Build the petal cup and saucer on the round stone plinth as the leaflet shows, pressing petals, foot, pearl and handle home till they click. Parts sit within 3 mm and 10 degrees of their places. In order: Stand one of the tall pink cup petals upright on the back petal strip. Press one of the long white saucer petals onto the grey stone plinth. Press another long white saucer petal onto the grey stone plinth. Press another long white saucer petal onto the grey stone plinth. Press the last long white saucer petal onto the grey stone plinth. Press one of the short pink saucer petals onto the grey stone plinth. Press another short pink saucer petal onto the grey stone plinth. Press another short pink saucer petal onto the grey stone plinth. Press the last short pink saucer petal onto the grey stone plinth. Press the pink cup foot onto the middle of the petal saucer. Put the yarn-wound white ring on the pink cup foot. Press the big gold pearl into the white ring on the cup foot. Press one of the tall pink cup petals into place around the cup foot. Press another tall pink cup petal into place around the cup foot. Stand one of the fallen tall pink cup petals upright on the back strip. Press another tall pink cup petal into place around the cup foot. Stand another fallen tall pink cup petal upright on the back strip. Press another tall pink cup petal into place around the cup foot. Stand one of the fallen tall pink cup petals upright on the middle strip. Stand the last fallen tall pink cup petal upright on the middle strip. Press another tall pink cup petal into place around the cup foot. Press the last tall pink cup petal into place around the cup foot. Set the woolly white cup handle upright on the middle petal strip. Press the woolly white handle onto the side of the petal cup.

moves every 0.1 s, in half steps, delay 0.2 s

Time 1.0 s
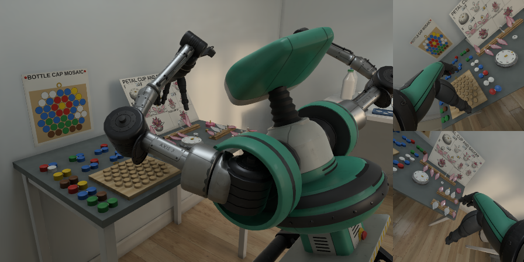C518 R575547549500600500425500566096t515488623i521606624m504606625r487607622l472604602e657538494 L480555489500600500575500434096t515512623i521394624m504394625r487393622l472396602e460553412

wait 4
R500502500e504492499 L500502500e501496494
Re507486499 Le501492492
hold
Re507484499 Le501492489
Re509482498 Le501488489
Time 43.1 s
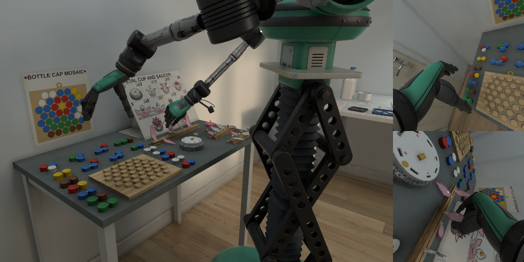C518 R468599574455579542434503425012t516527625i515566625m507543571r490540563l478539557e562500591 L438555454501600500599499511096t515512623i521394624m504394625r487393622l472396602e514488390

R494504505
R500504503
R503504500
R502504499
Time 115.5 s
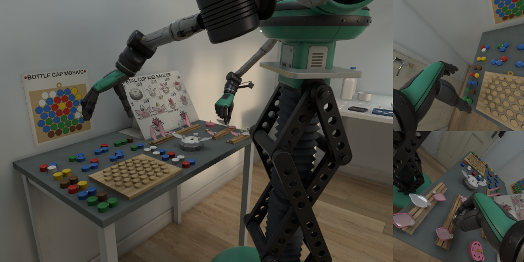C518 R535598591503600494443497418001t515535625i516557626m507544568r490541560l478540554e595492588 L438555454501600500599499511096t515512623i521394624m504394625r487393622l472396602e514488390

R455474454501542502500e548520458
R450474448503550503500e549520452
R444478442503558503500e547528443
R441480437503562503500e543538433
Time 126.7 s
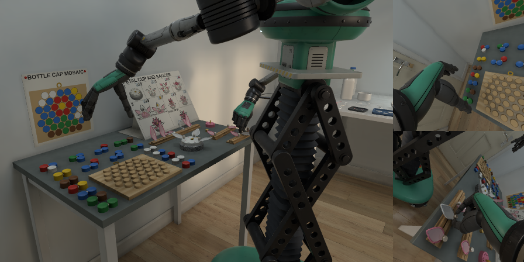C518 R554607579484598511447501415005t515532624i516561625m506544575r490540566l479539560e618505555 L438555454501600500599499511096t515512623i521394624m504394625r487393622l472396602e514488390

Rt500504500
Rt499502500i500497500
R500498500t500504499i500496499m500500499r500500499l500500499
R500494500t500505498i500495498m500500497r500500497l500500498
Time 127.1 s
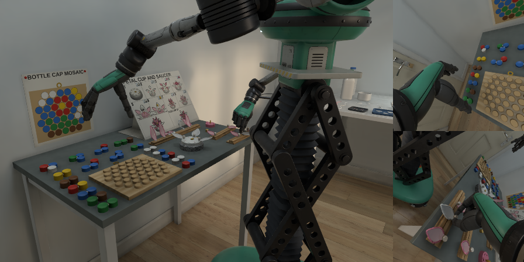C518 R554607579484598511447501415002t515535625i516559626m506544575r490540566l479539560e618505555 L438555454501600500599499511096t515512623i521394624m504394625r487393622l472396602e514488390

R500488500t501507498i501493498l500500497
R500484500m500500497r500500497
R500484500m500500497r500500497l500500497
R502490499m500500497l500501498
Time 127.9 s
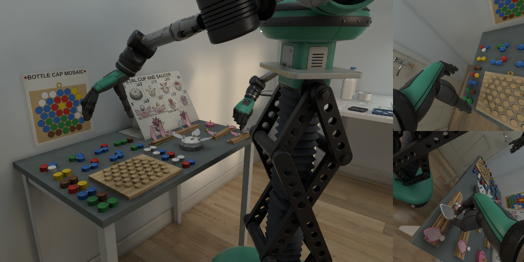C518 R554603579484598511447501415001t515535625i516558626m506544569r490540561l479540555e620503554 L438555454501600500599499511096t515512623i521394624m504394625r487393622l472396602e514488390

R500492500
R499482498
R501472494
R502464490
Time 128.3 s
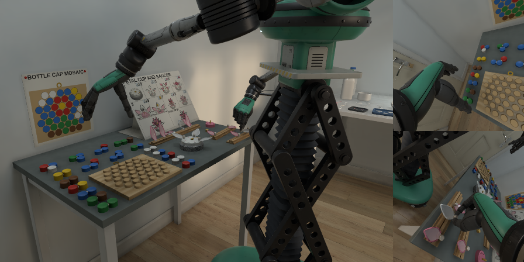C518 R554602579484598511447501415001t515535625i516558626m506544567r490541560l478540554e620502554 L438555454501600500599499511096t515512623i521394624m504394625r487393622l472396602e514488390

R504452483
R504442476e529472469
R504434471e527488441
R505430468e523498427
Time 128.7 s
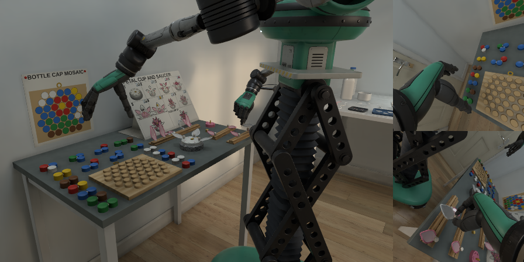C518 R554591575484598511447501415001t515535625i516558626m506544567r490541560l478540554e625497551 L438555454501600500599499511096t515512623i521394624m504394625r487393622l472396602e514488390

R506440472e516500435
R503454479e509500451
R503472487e504502471
R501486494e502502483
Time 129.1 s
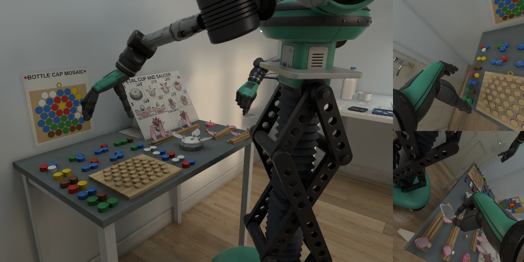C518 R556580570484598512447502415001t515535625i516558626m506544567r490541560l478540554e629496538 L438555454501600500599499511096t515512623i521394624m504394625r487393622l472396602e514488390

R502496499e501502494
R500496500
hold
hold
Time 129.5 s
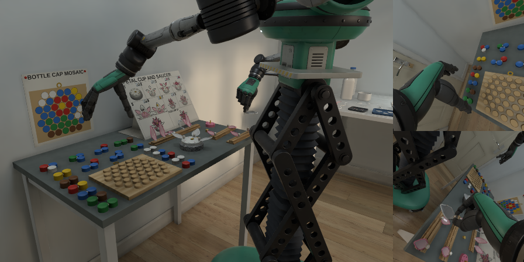C518 R556578570485598511447501415001t515535625i516558626m506544567r490541560l478540554e629497536 L438555454501600500599499511096t515512623i521394624m504394625r487393622l472396602e514488390

B500500499
B503501489
B507503473
R499500498 B510504460
B510504461
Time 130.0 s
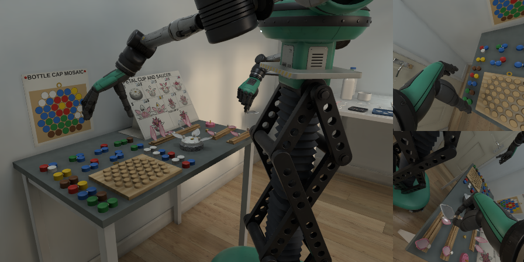C518 R558578570485598511445501417001t515535625i516558626m506544567r490541560l478540554e630497534 L437555458500600500600500508096t515512623i521394624m504394625r487393622l472396602e510488392

B507503473
hold
hold
hold
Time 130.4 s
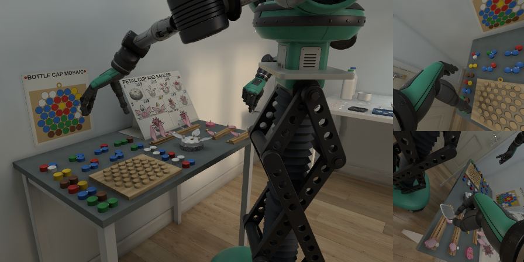C518 R562578569486598513438501421001t515535625i516558626m506544567r490541560l478540554e632497528 L432556467501600500600499500096t515512623i521394624m504394625r487393622l472396602e501488395

hold
hold
hold
hold
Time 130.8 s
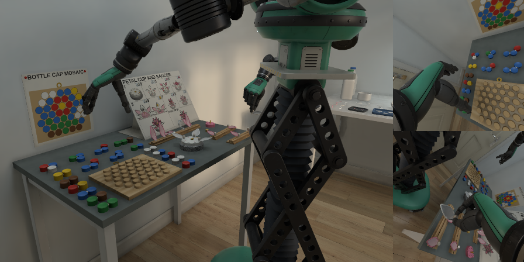C518 R563578569486598513438501421001t515535625i516558626m506544567r490541560l478540554e632497528 L433555468501600500600499500096t515512623i521394624m504394625r487393622l472396602e501488395

hold
hold
R502492499
R501484494e501498486
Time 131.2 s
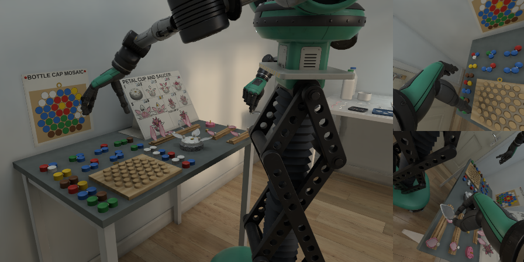C518 R563578569486598513438501421001t515535625i516558626m506544567r490541560l478540554e632497528 L433555467501600500600499500096t515512623i521394624m504394625r487393622l472396602e501488395

R500474490e500500474
R499466486e499500467
R500452482e498498460
R502442477e497496453
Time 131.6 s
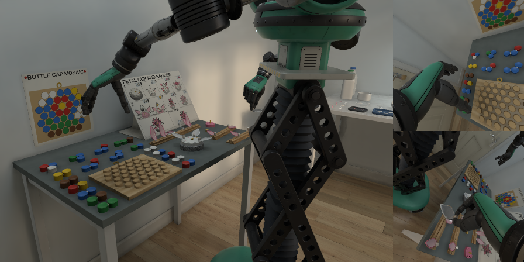C518 R563572566486598513438501421001t515535625i516558626m506544567r490541560l478540554e632496524 L433555467501600500600499500096t515512623i521394624m504394625r487393622l472396602e501488395

R502432475e495496447
R503430472e494494448
R501440476e494496458
R500454482e496496470
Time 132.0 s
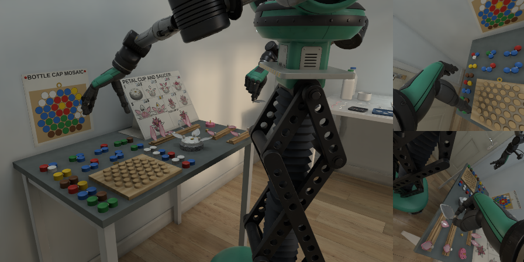C518 R564560562486598513438502421001t515535625i516558626m506544567r490541560l478540554e631495513 L433555467501600500600499500096t515512623i521394624m504394625r487393622l472396602e501488395

R500470490e497498484
R501482494e498498491
hold
hold
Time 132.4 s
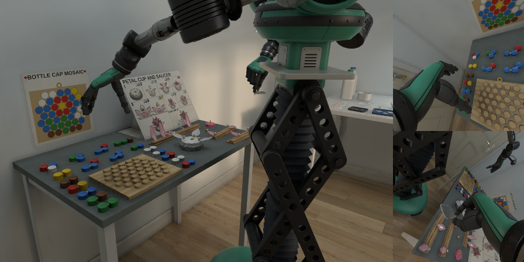C518 R564553559486598513438502421001t515535625i516558626m506544567r490541560l478540554e630494509 L433555467501600500600499500096t515512623i521394624m504394625r487393622l472396602e501488395

hold
R499504498 L500504500e506520501
R500516500e499516498 L500516500e515558503
R500532500e499530498 L503536500e525592505
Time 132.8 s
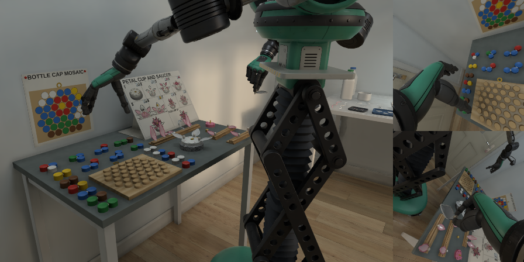C518 R564553559486598513438501421001t515535625i516558626m506544567r490541560l478540554e630495508 L433555467501600500600499500096t515512623i521394624m504394625r487393622l472396602e501489395

R500548500e499540498 L503552500e529608510
R500552500e497544500 L500554500500500500500e526602512
R500544500e499542498 L499546498e519588510
R500540500t502506498e497540497 L498542501e516582510
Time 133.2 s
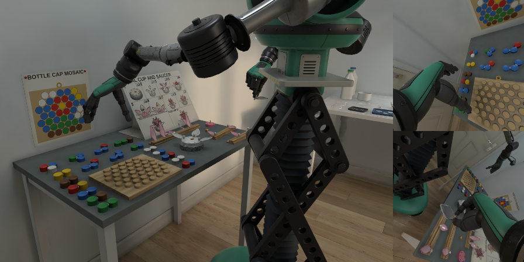C518 R564564559486598513438501421001t515535625i516558626m506544567r490541560l478540554e630502508 L433566467501600500600499500096t515512623i521394624m504394625r487393622l472396602e506509397

R500542500e497540497 L500544500e519584513
R500540500e496540498 L500540500e522586518
R500530500e497534497 L500528500e521582519
Re500520497 Le518562519
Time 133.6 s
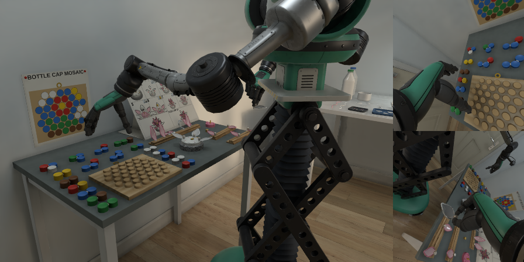C518 R564571559486598513438501421001t516535624i516557626m506544567r490541560l478540554e629510508 L433574467501600500600499500096t515512623i521394624m504394625r487393622l472396602e510526400

hold
R500498500
hold
hold
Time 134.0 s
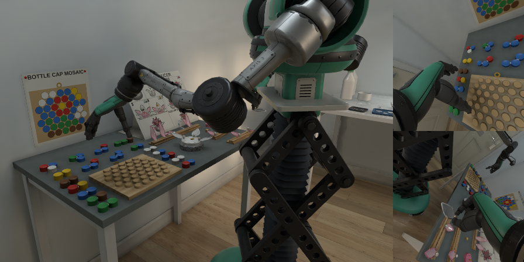C518 R564573559486598513438501421001t517535624i516557626m506544567r490541560l478540554e629513508 L433575467501600500600499500096t515512623i521394624m504394625r487393622l472396602e512534402

R493502498500502500500
R486504496500504500500
R476508496498508501500t499506499e502500509
R469510497497512500500e504500517
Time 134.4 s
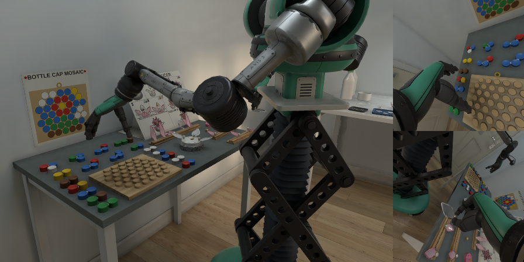C518 R562573559486598513437501422001t517535624i516557626m506544567r490541560l478540554e629513508 L433575467501600500600499500096t515512623i521394624m504394625r487393622l472396602e512533402

R457514499496516498500e503508523
R446518500497518500500e501514530
R433522504497524500500e500516544
R424524508494530499500e500518560
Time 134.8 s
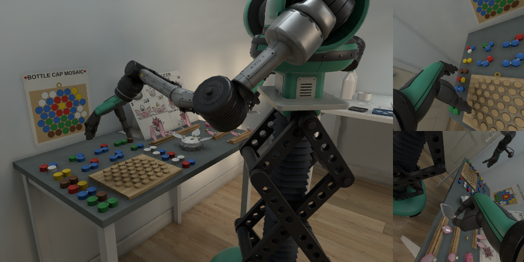C518 R554576558488599512430500429001t515535625i516557626m506544567r490541560l478540554e629515513 L433575467501600500600499500096t515512623i521394624m504394625r487393622l472396602e513533402

R412528513492536499500e498522577
R405532514490540500500e492526584
R399532513491544502500e472548560
R398530514493546504500
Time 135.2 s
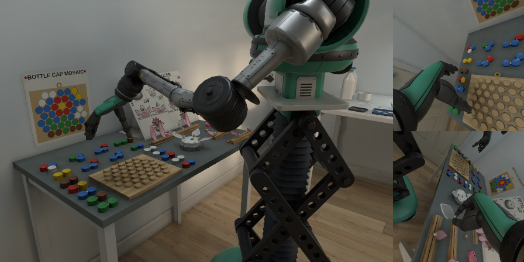C518 R537582560492599509415498448001t515535625i516557626m506544567r490541560l478540554e628519528 L433575467501600500600499500096t515512623i521394624m504394625r487393622l472396602e513533402

R395528508493548504500
R396526500493548504500e440570508
R399524485493546504500e447554518
R403520471493544504500e449546511
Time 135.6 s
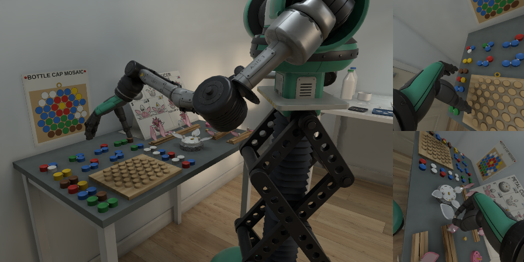C518 R516589562494600505402495479001t515535625i516557626m506544567r490541560l478540554e617534532 L433575467501600500600499500096t515512623i521394624m504394625r487393622l472396602e513533402

R414512449492544506500e453540484
R426506432494542505500e458534462
R445502421495538507500e471524449
R461500421497532505500e481514446
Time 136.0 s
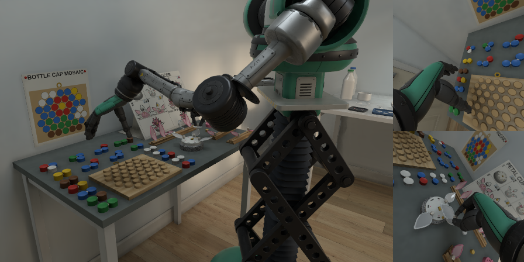C518 R499592553493600502401493509001t515535625i516557626m506544567r490541560l478540554e608543530 L433575467501600500600499500096t515512623i521394624m504394625r487393622l472396602e513533403

R477508434497524505500e490506454
R486514452498518504500e493502467
R496524473498510501500e498500488
R500524490498504501500e501500507
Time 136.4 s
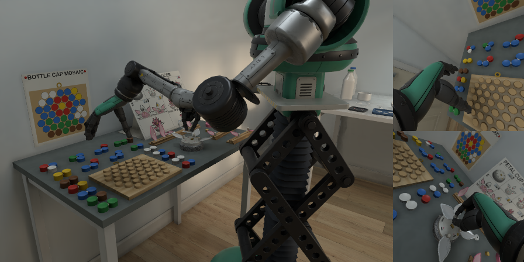C518 R493594539490599501405490528001t515535625i516557626m506544567r490541560l478540554e605544521 L433575467501600500600499500096t515512623i521394624m504394625r487393622l472396602e513533402

R500518500e502500519
R501512502e502500522
Re502500522
Re502500522
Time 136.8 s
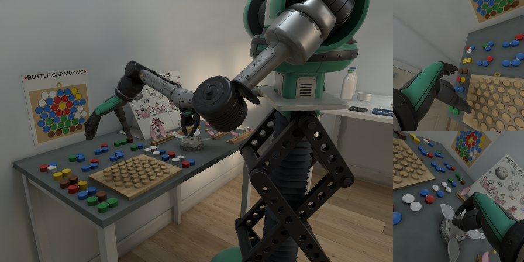C518 R492598538489599501405489530001t515535625i516557626m506544567r490541560l478540554e605545523 L433575467501600500600499500096t515512623i521394624m504394625r487393622l472396602e513533403

R502500499
hold
hold
hold
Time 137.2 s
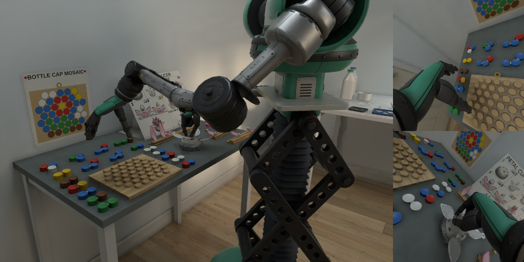C518 R492598538489599501405489530001t515535625i516557626m506544567r490541560l478540554e605544526 L433575467501600500600499500096t515512623i521394624m504394625r487393622l472396602e512534402

R500502500t501509498i501493498r500501499l500500499
R500506497499498498500t501509497m500500499e499500511
R501510494m500500498r500501498l500501498e501498517
R502512496500498500500i502492497e501498517
R503512497500498500500e501498514
R502512499e500500516
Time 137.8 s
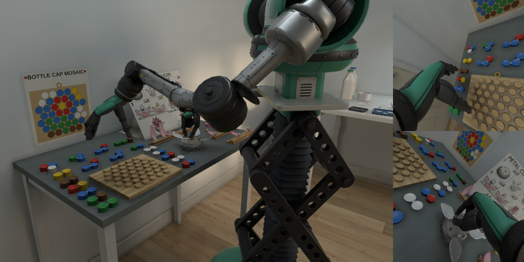C518 R493599537490599501405490529000t516536624i516558626m506544566r490542558l478541553e605544528 L433575467501600500600499500096t515512623i521394624m504394625r487393622l472396602e513533402

R499510498e499500514
R500512500e499500514
R500512500e499500514
R502512499e499500514
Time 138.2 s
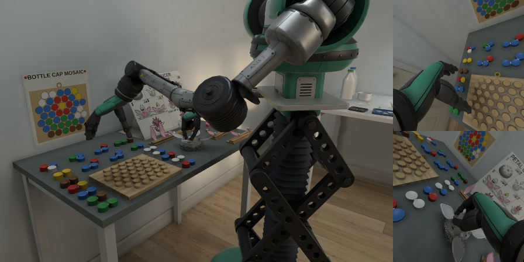C518 R493602537490599501405490528000t516536624i517558626m506544565r490542558l478541552e605544531 L433575467501600500600499500096t515512623i521394624m504394625r487393622l472396602e513533402

R502512499e497500513
R502514499e497500513
R500498500e500500497
hold
